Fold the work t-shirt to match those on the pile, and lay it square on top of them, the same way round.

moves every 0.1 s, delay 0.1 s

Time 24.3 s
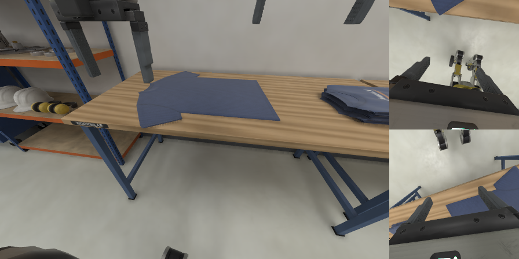C539 R537497310500600500404500528110e577476260 L464518313500600500596500472110e405475275 E516539

hold
E490499
E465497
E432495
E402492
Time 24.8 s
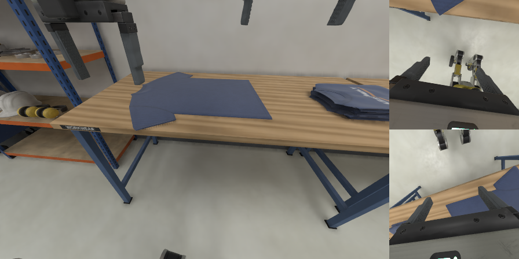C539 R531498312500600500402500520110e574476266 L457518310500600500598500480110e401475267 E512538

E385491
E384491
E402492
E434494
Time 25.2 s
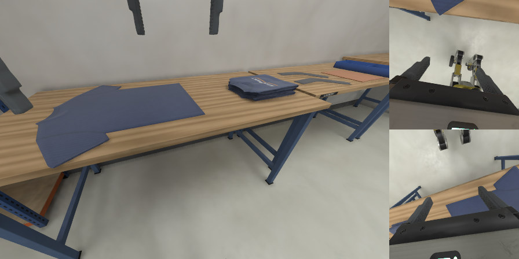C536 R487498317500600500404500473110e548477296 L424519281500600500596500527110e394476217 E484536

hold
hold
hold
hold
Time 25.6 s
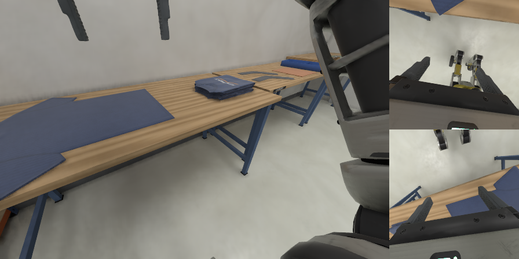C535 R472499314500600500410500457110e535477303 L416519267500600500590500543110e397477199 E474535

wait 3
R500498500 L500498500
R500494500e500494500 L500494500e500494500
R500489500e501488500 L500489500e500488500
R500485500e501484501 L500485500e500484500
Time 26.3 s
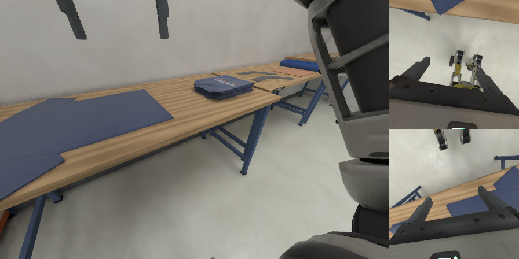C536 R472498314500600500410500457110e535477303 L416519267500600500590500543110e397477199 E474535

R500481500e500481500 L500481500e500481500
R500476500e498479499 L500476500e501479500
R500475500e497479498 L500475500e501479500
R500478500e499480499 L500478500e501480500
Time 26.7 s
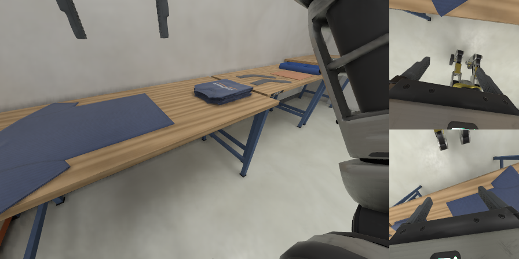C535 R472498314500600500410500457110e535477303 L416518267500600500590500543110e398476199 E474535

R500480500e500480500 L500480500e500480500
R500480500e500480500 L500480500e500480500
R500480500e500480500 L500480500e500480500
R500481500e500480500 L500481500e500480500
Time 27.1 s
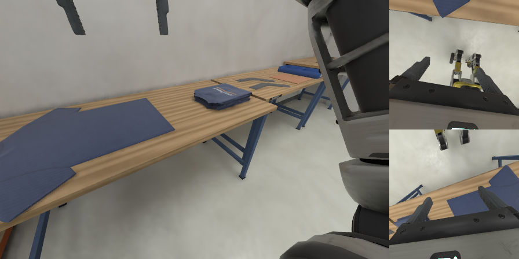C535 R472497314500600500410500457110e534477302 L416517267500600500590500543110e398476199 E474535

R500480500e500480500 L500480500e500480500
R500481500e500480501 L500481500e500480500
R500480500e500480500 L500480500e500480500
R500481500e500480500 L500481500e500480500
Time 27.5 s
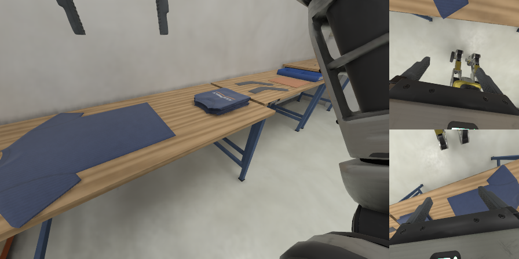C535 R472497314500600500410500457110e535477302 L416518267500600500590500543110e398476199 E474535

R500480500e500480500 L500480500e500480500
R500480500e500480500 L500480500e500480500
R500480500e500480500 L500480500e500480500
R500481500e500480501 L500481500e500480500
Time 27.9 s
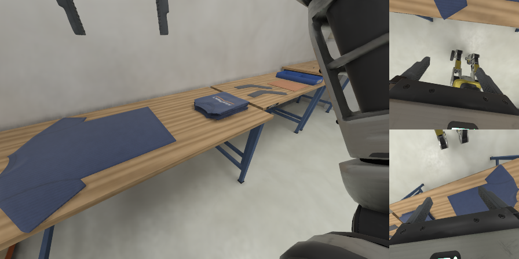C535 R472497314500600500410500457110e535477302 L416518267500600500590500543110e398476199 E474535

R500480500e500480501 L500480500e500480500
R500479500e500480500 L500479500e500480500
R500480500e500480500 L500480500e500480500
R500481500e500480500 L500480500e500480500
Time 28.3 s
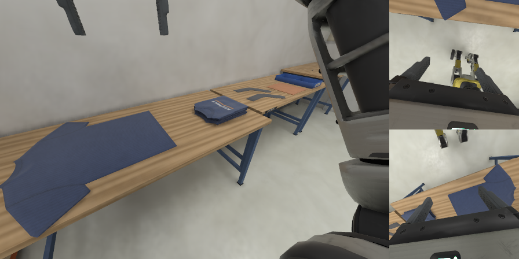C535 R472497314500600500410500457110e535477302 L416518267500600500590500543110e398476199 E474535

R500482500e501481501 L500482500e499481500
R500486500e503482502 L500486500e498482500
R500492500e502488502 L500492500e498488500
R500497500e501495501 Le499495500
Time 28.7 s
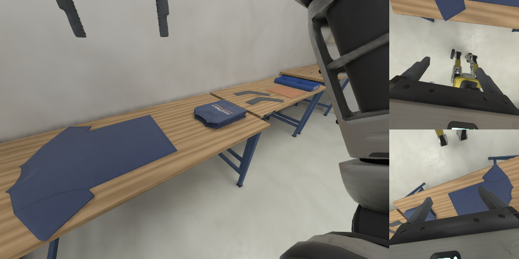C535 R472498313500600500410500457110e535477303 L416519267500600500590500543110e397477199 E474535

hold
hold
R500499500
hold
E502502
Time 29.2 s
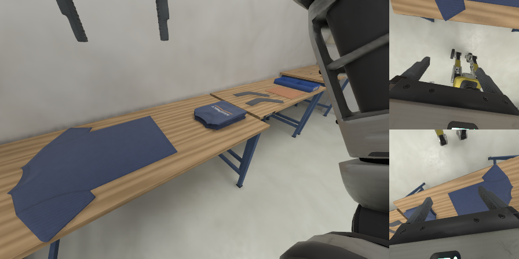C535 R472499313500600500410500457110e535477303 L416519267500600500590500543110e397477199 E474535

E519511
E549529
E582548
E605562
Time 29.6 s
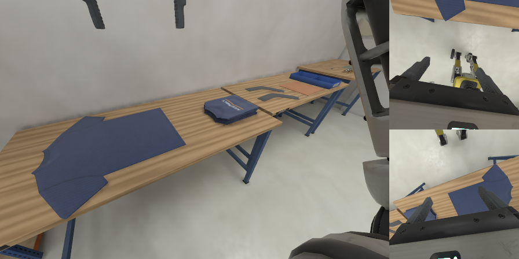C540 R483497317500600500405500468110e544476299 L421518278500600500595500532110e394475212 E481539

E611565
E597557
E567538
hold
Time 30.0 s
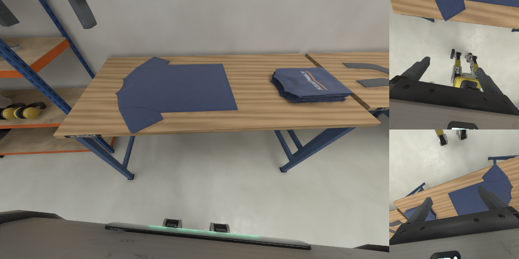C555 R524492319500600500401500512110e571470276 L451512311500600500599500488110e398470263 E507555

hold
hold
hold
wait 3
B506500503
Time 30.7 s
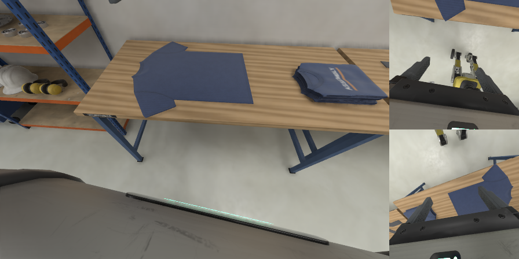C557 R531491318500600500402500520110e574469271 L458511315500600500598500479110e401469272 E512557

B519500511
B535501519
B546501525
B550501528
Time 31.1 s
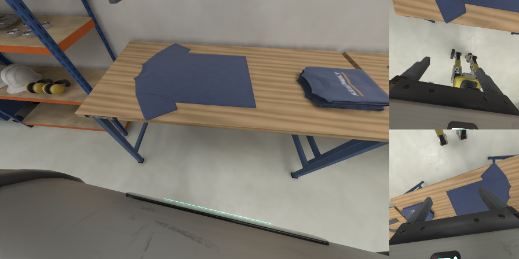C557 R531491317500600501402500520110e574470272 L458511315500600500598500479110e401469273 E512557

B547501526
B538501521
B523500513
L500499498
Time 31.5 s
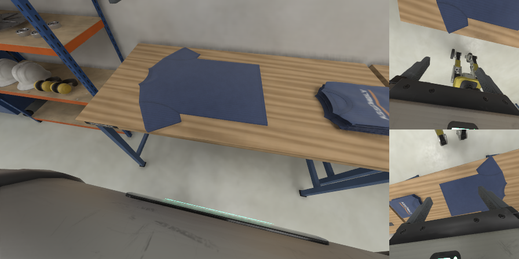C557 R531491318500600500402500521110e574469270 L458512315500600500598500480110e401469272 E512557

hold
hold
hold
hold
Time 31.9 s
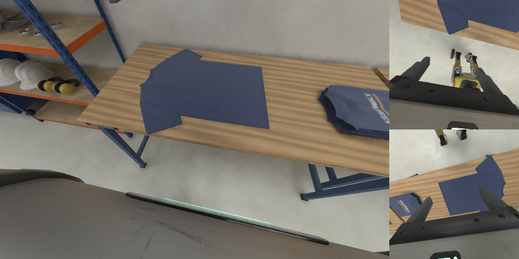C557 R531491317500600500402500520110e574470271 L458511315500600500598500479110e401469273 E512557

hold
hold
hold
hold
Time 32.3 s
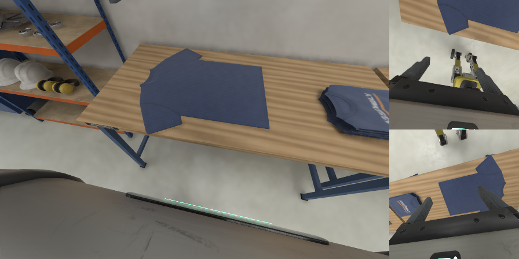C557 R531491318500600500402500520110e574469271 L458511315500600500598500479110e401469272 E512557

E495499
E478495
E459490
E452488
